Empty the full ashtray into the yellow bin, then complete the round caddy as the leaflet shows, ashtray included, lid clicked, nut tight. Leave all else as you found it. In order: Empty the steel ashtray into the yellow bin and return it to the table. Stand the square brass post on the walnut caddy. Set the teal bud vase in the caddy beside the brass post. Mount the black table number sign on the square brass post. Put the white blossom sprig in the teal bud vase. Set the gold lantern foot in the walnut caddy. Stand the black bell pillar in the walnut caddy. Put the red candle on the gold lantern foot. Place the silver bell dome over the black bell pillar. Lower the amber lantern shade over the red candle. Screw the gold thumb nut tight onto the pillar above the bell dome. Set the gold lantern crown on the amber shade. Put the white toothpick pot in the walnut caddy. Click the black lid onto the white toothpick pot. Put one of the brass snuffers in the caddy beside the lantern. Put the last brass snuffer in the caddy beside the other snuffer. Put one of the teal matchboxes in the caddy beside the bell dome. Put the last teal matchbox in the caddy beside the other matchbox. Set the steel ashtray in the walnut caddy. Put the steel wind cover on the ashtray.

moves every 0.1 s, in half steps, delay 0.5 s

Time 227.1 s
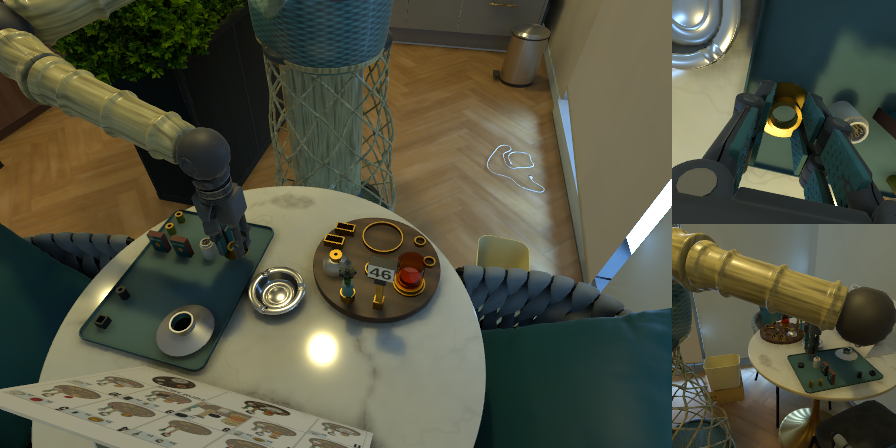C546 R443650387500600501404500527027e340565442

R600496479500494500500e578522435
R602498479500494498500e582526439
R602498479498494498500e586520442
R600500479498494500500e585516446
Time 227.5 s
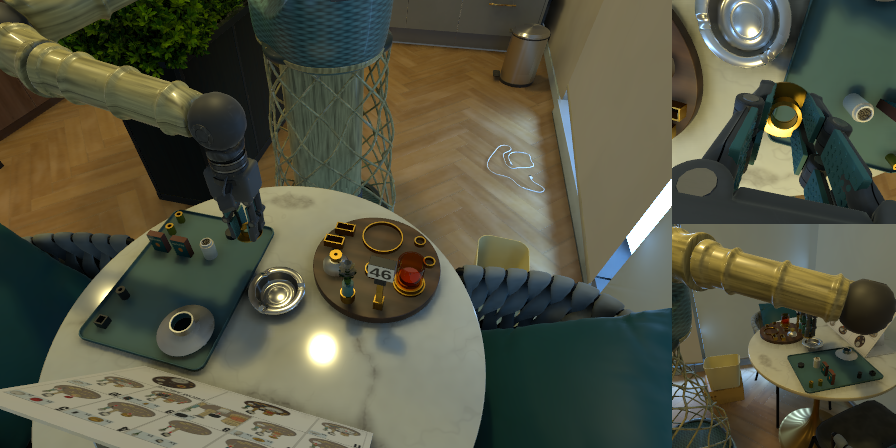C546 R454638384501600501403500525027e346565435

R600500479e589512448
R600500479500496500500e587512454
R598498479498494500500e590512458
R598498479498494500500e590510462
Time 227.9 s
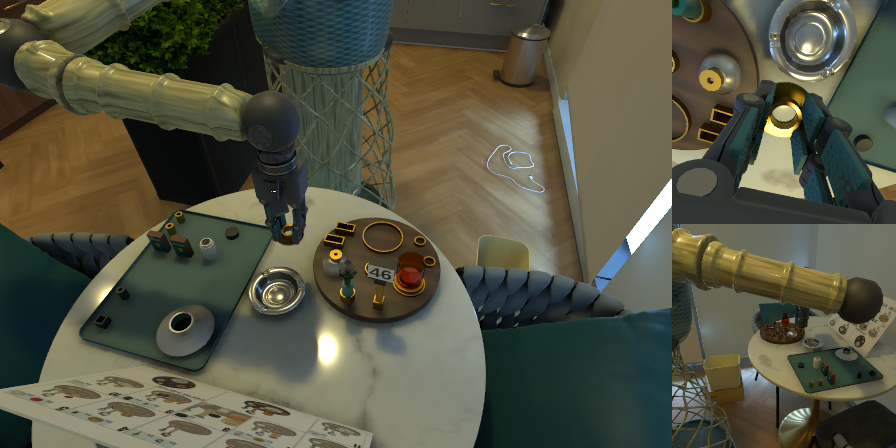C546 R476636380500600501402500520027e364570420

R600500479498494498500e590508466
R598502479500494498500e593506468
R588504482e585506476
R574506485498496500500e572506483
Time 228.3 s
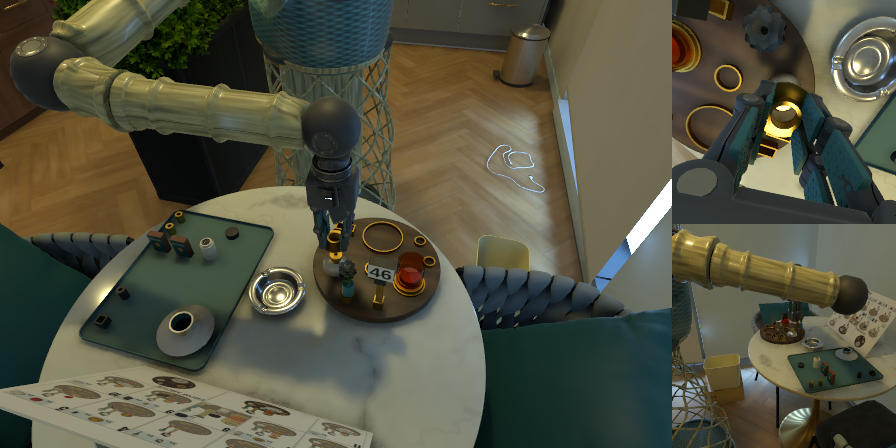C546 R501636374499600501401499516027e388573406

R549510490
R529512495
R512508497
R502504498
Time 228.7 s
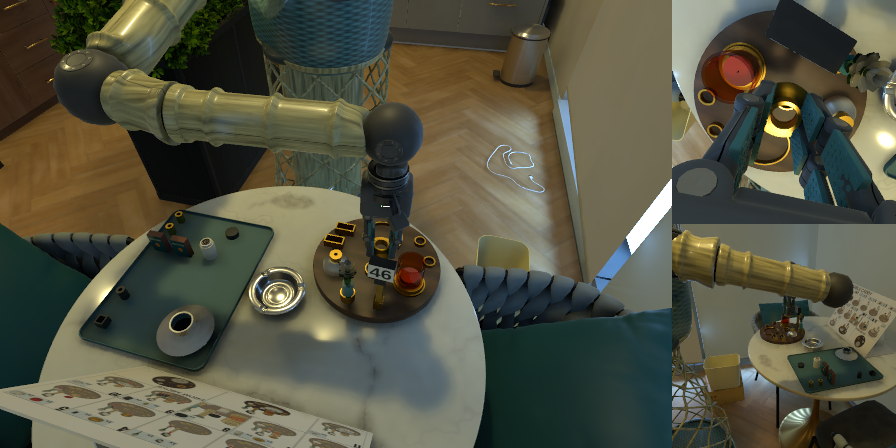C546 R519637370500600501401500512027e403574400

hold
hold
hold
hold
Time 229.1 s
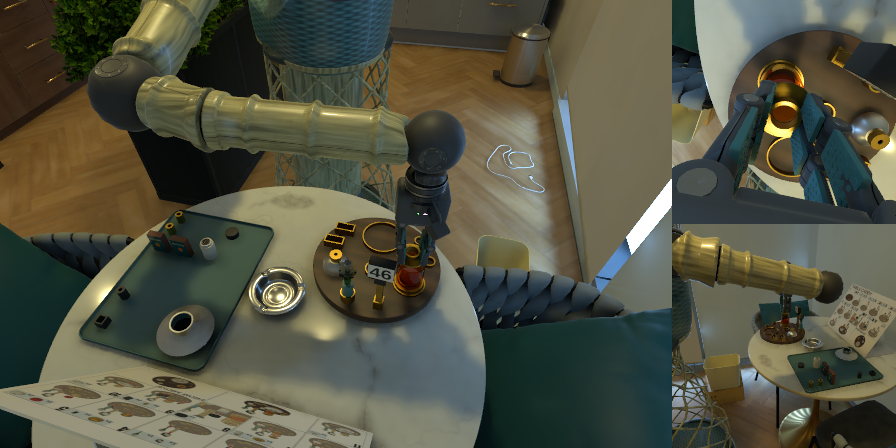C546 R532639367500600501401499510027e416576398

hold
R498500502
hold
R500498500
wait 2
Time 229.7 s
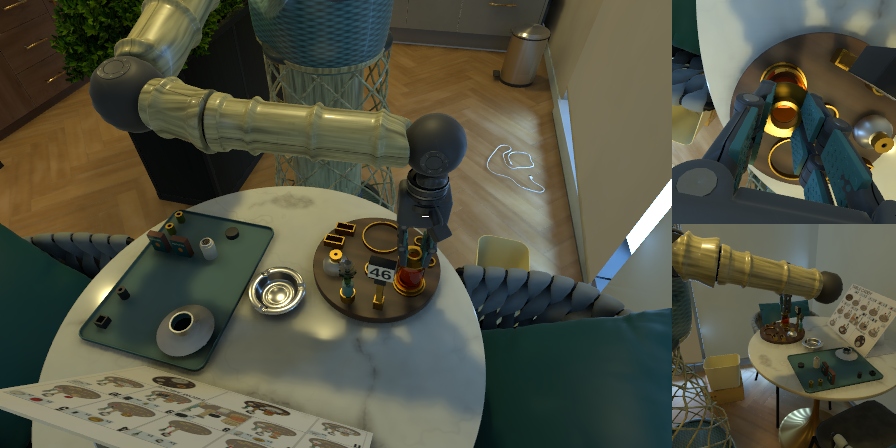C546 R532639367500600500401500510027e416576398

R500504500499500492500
R500506498499500484500
R498506498499500488500
R500504500
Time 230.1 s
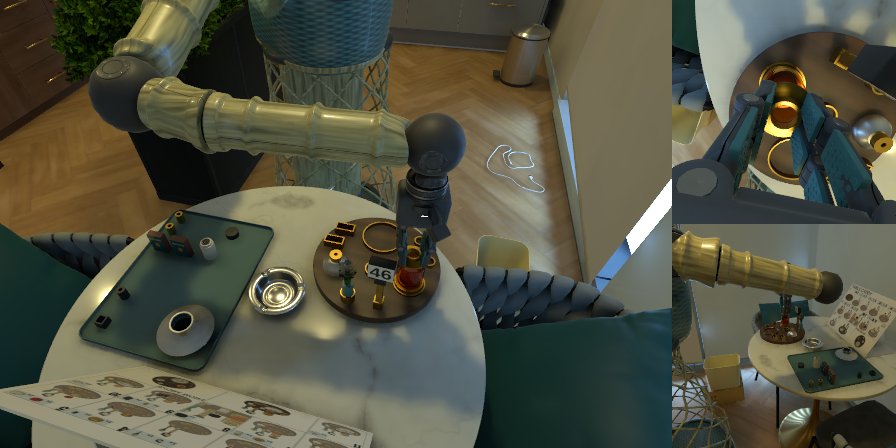C546 R531639367500600500401500510027e415576398

R500504502
R498502502
R498502502502500504500
R500504500501500510500
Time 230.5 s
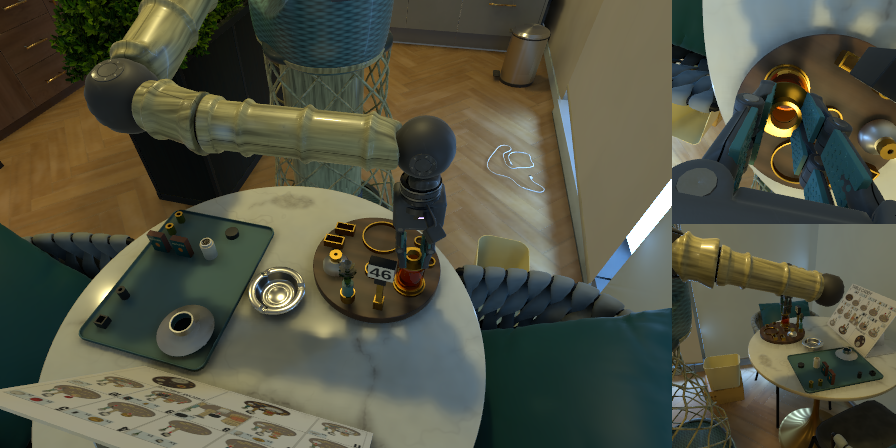C546 R531640367507600500401506511027e412577399

R504506500501500510500
R506508501499500508500
R502504500500500504500
hold
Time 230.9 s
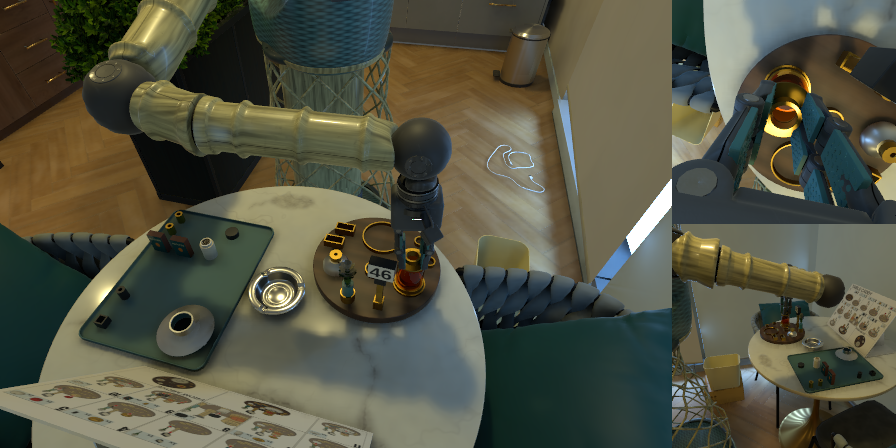C546 R531641367506600500401506511027e412578399

hold
hold
hold
hold
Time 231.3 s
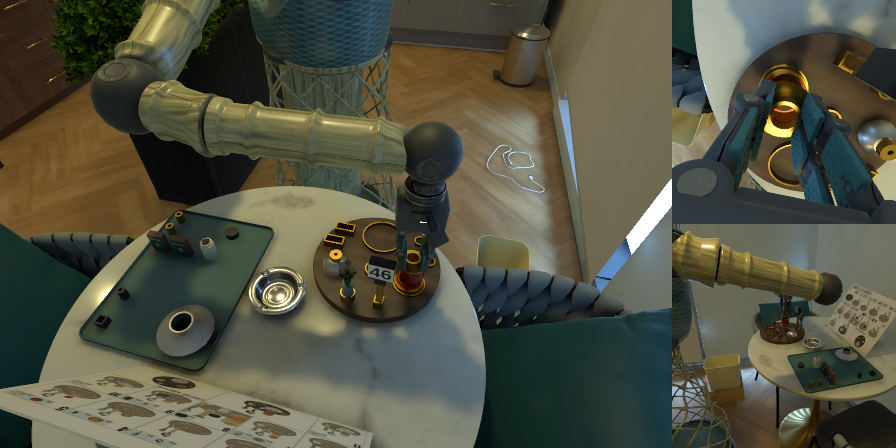C546 R531642367500600500401500510027e415577398

R500500500500500500510
R500500500500500500508
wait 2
R502492500
R502476500
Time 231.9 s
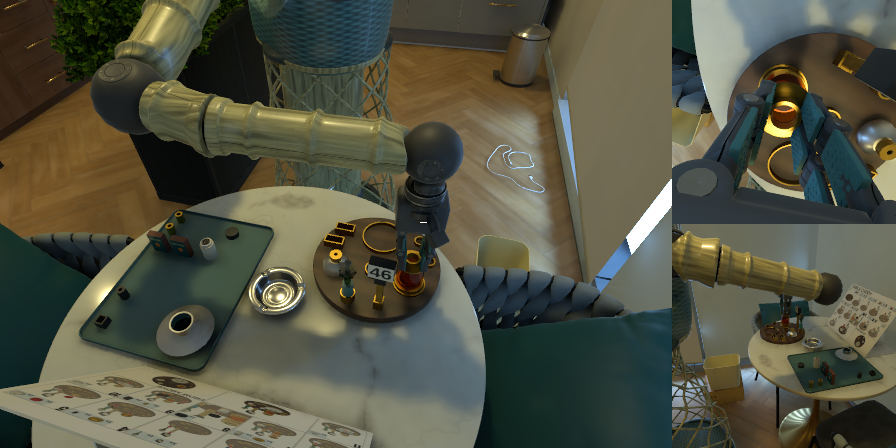C546 R531642367500600501401500510029e415577398

R490460503e488486499
R467448509e466482503
R440460515500500500506e439482510
R416486518e418490521
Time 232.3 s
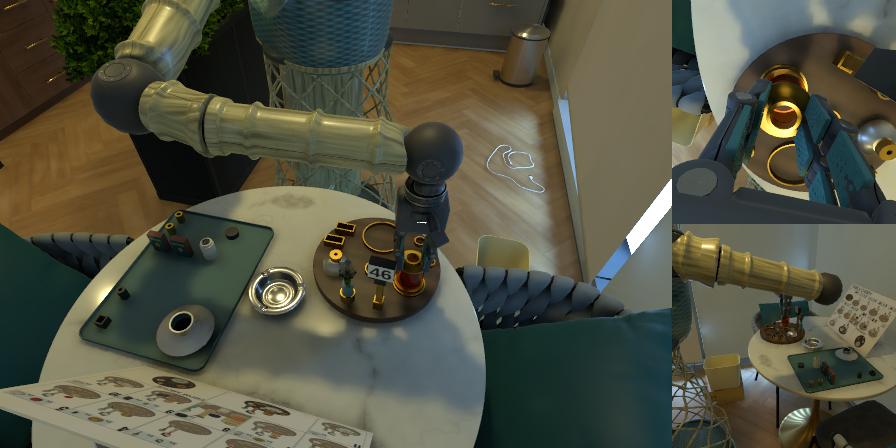C546 R531642367500600501401500510035e415577398

R401510523e407500530
R397520525e402504537
R397522525e406498540
R397522525e408498544
